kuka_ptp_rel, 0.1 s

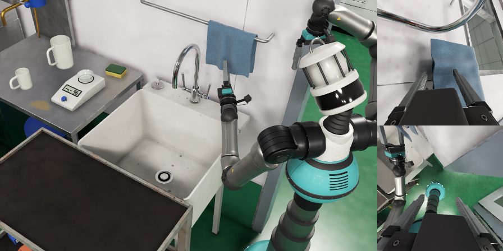R joints 123 26 -77 90 -58 115 -106, 334 -61 1287, 0 0 -100, 0 -100 0, 80. L joints 15 15 -13 98 46 7 77, 578 148 1135, 88 -18 44, -36 36 86, 67. Torso joints 292. Camera -708 677 2072, 70 -21 -68, -24 -97 4

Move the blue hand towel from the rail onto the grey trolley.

L: PTP_REL {A1 0.29, A2 -0.15, A3 0.24, A4 0.01, A5 0.03, A6 -0.46, A7 -0.08}
